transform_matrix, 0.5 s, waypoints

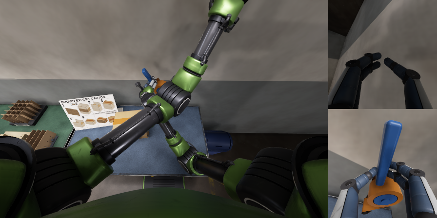R 638 80 467, 99 -14 -10, -4 -76 65, 17, tips 0 -18 145, 12 19 146, -12 14 147. L 681 -280 751, 47 -58 -67, 78 62 1, 6, tips 0 12 145, 12 -11 147, -12 -11 146. Base. Head 0 57. Camera 108 -6 960, 54 0 -84, 0 -100 0
right matrix: 0.167 -0.041 0.985 0.638 0.634 -0.760 -0.139 0.080 0.755 0.648 -0.101 0.467; gripper: 0.017; thumb: 0.000 -0.018 0.145; index: 0.012 0.019 0.146; middle: -0.012 0.014 0.147
left matrix: -0.409 0.784 0.467 0.681 0.529 0.621 -0.579 -0.280 -0.743 0.010 -0.669 0.751; gripper: 0.006; thumb: 0.000 0.012 0.145; index: 0.012 -0.011 0.147; middle: -0.012 -0.011 0.146
base: 0.000 0.000 0.000
head: 0.000 0.996

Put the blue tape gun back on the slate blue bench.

right matrix: 0.165 -0.043 0.985 0.637 0.640 -0.755 -0.141 0.081 0.750 0.654 -0.097 0.468; gripper: 0.001; thumb: 0.000 0.004 0.135; index: 0.012 -0.004 0.136; middle: -0.012 0.002 0.142
left matrix: -0.413 0.784 0.464 0.680 0.529 0.621 -0.579 -0.279 -0.742 0.006 -0.671 0.752; thumb: 0.000 0.013 0.146; index: 0.012 -0.011 0.146; middle: -0.012 -0.011 0.147
base: 0.012 -0.029 -0.008
head: 0.003 0.996
